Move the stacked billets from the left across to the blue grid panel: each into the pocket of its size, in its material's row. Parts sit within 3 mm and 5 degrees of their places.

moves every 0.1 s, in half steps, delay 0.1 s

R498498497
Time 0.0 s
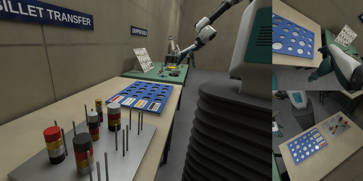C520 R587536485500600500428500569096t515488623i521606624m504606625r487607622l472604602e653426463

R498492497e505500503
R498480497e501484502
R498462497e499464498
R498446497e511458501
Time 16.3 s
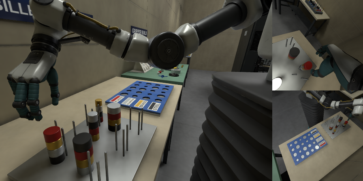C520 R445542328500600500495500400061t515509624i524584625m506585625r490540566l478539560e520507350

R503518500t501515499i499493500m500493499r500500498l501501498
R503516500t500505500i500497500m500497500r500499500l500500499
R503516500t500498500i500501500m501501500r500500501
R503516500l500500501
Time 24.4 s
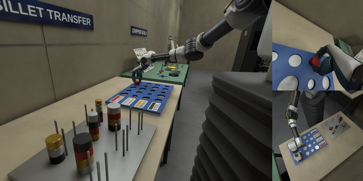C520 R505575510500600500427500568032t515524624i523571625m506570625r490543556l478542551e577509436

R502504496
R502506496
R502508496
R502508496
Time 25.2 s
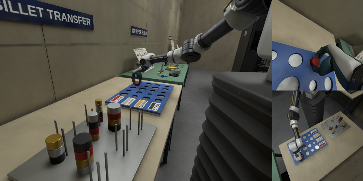C520 R505579511500600500427500568032t515523624i523570625m506570625r490543556l478542551e573510434

R502496496t502521494i499489497m500490496
Rt500507499i500496499m500497499
R502494496t500499500i500501500m500501500
R503490495t500497500i500504500m500503500
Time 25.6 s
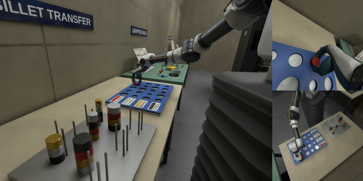C520 R505579511500600500427500568034t515522624i524571625m506571625r490543556l478542551e573510434

R503472495t500496499i499505500m500505500
R500452490501498502500t500488500i499513500m500513500r500498503l501498503
R483444465501490502500t500490500i500509500m500510500r500499503l500499503
R466450435500478500500t500494500m500506500r500498507l501498505
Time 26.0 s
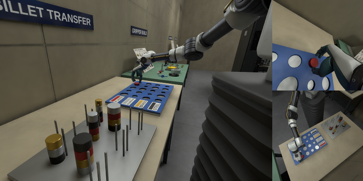C520 R504572509500600500425500567055t515512624i523582625m506582625r490542558l478541553e580507437

R452460408499470498500t500499500r500500504l500499502
R446468397500464500500l500500502
R445476393500464500500r500500502l500500502
R445478393498462501500r500500502
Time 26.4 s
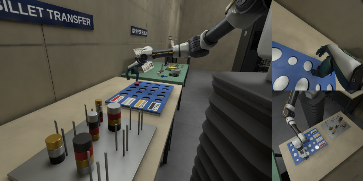C520 R494566490500600501412500548057t515511624i524583625m506583625r490541563l478540556e585505439

R446480390497462500500r500500502
R447480389498462501500r500500502l501500501
R450480389500462500500l501500501
R452480388500462500500r500499501
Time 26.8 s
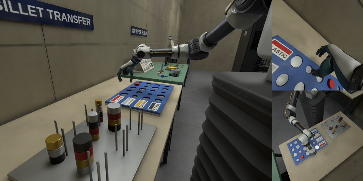C520 R483563469500600500403500524057t515511624i524583625m506582625r490541565l479540558e582510436

R452480385500462500500r500499501l500499501
R453480387498462501500
R456480387499462498500
R456480387499462498500
